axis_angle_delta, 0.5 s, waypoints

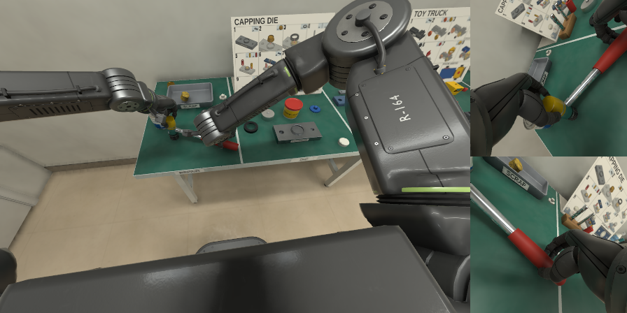R 484 -11 29, 1 0 -100, 94 -35 1, 21, tips 12 21 104, 19 55 105, 5 55 105, -9 36 47, -18 35 42. L 545 159 95, 8 16 -98, -86 51 2, 17, tips 14 -18 104, 13 -58 105, 6 -37 59, -8 -33 53, -17 -32 48. Base. Camera 122 -8 480, 54 -7 -84, -13 -99 0

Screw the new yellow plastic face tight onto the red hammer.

right position: 0.0 0.0 -0.4; rotation: -0.38 0.90 0.22 0.2; gripper: 0.7; thumb: 0.1 1.8 -0.5; index: -0.1 -1.0 -0.3; middle: 0.0 -0.7 -0.2; ring: 0.0 0.0 0.0; little: 0.0 0.0 0.0
left position: 0.1 0.0 0.0; rotation: 0.08 0.15 -0.99 53.2; gripper: 0.1; thumb: 0.0 -1.4 -0.3; index: 0.1 1.4 -0.4; middle: 0.0 0.0 -0.4; ring: 0.0 0.0 -0.4; little: 0.0 0.0 -0.4
base: 0.0 0.0 0.0
